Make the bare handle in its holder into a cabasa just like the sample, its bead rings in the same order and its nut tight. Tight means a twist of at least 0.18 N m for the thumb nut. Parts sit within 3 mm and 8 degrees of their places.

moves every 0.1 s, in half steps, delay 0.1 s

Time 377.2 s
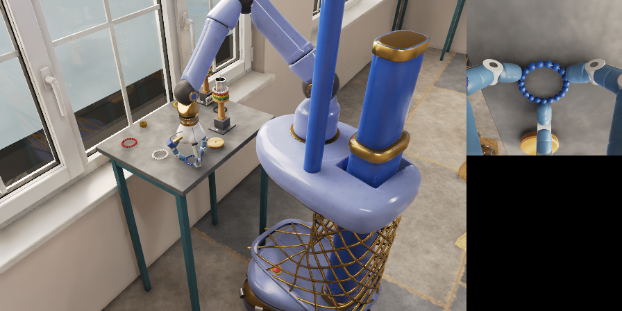C537 R459697512499600499461501592051t500465636i529517635m471516635e504575546

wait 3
R500504503
R500500503
hold
R500498500
R500494500
R501492501i496497499m503499499
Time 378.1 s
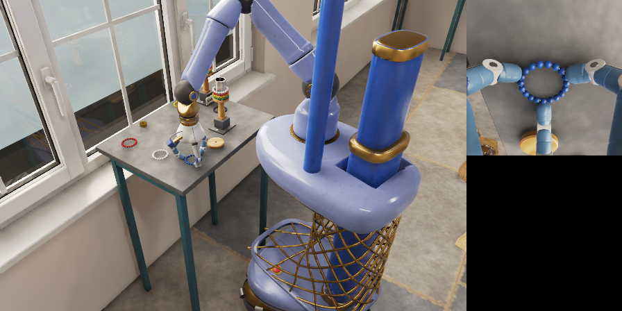C537 R459696513499600499461501592050t500466636i528516635m472516635e505574546

R500490503m503499499
R500488503
R500492500
R501496499
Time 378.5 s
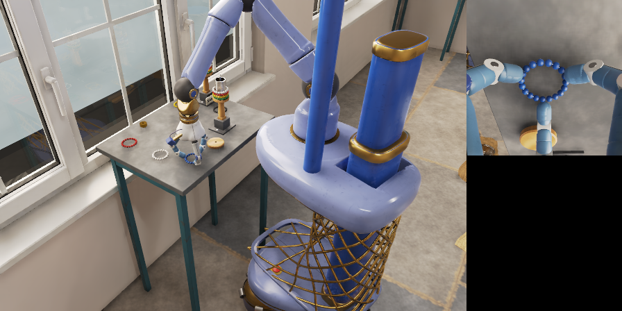C537 R459694513499600499461500592049t500467636i528516635m472516635e506573546

hold
hold
R500496500
R500492500
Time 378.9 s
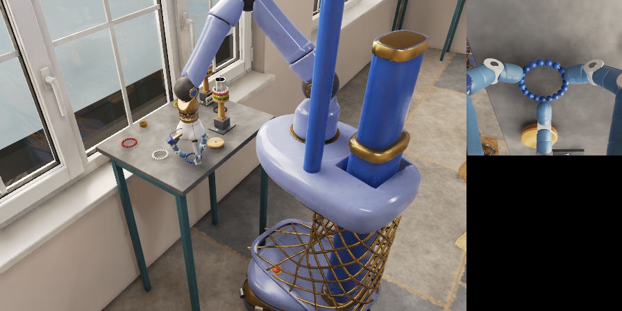C537 R460693513499600499461500592049t500467636i528516635m472516635e506573546

R500484500
R500474500
R500466503i498497499
R503460506
